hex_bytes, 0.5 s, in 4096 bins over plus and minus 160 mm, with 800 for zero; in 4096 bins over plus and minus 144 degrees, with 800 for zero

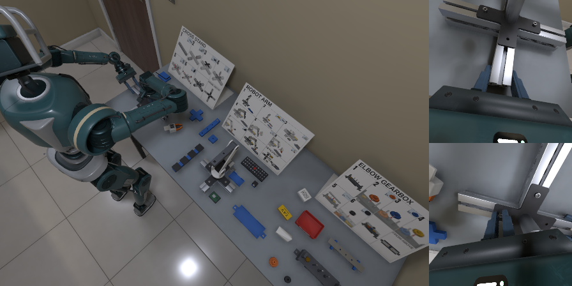R -289 1096 802, -1 100 0, -96 -1 28, 10. L -422 1135 934, 52 68 -52, -70 0 -71, 40. Base. Camera 1158, 5 89 45, 100 -5 0

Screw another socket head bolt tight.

8018008008007FE903FFF800800800800800800BF3800800800
